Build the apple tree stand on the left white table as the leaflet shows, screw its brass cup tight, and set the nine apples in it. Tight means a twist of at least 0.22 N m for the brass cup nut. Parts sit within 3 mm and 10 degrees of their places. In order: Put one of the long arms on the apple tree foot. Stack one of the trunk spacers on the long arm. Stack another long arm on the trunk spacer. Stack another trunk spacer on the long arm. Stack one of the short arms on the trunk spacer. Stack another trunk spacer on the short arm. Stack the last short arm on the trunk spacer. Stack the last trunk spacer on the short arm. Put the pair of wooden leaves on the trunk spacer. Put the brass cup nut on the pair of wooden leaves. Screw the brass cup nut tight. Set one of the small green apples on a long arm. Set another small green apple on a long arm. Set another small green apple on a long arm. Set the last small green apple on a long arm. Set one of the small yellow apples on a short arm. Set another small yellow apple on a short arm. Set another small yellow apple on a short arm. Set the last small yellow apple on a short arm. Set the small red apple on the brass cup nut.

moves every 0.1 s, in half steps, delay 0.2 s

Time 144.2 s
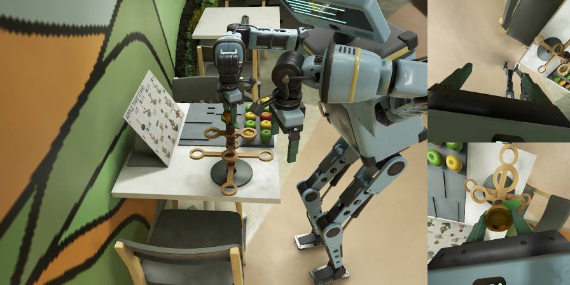C538 R503685522500600500519500402053e516636598 L535646430499600500481500598110e610594408

R500500502500608500500
R500500502500608500500
R500500502500608500500
R500500502500608500500e502486500
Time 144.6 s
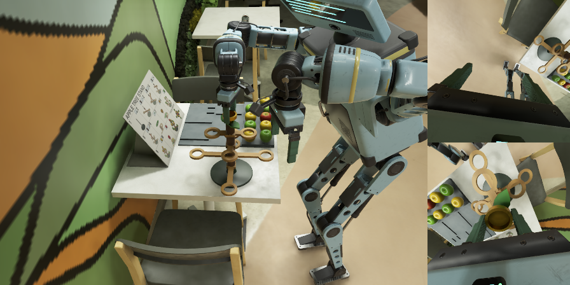C538 R503685522500600500441500419053e516635598 L535646429499600500481500598110e610594408

R500500502502608500500
R500500504502608500500
R500500504502608500500
R500500504502608500500
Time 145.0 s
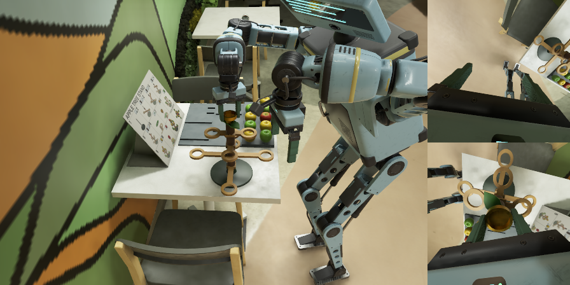C538 R503685522500600500402500479053e517633598 L535646430499600500481500598110e610594408

R502500504502608500500e504482500
R502500504502608500500
R502500504500608500500
R502498504500608500500
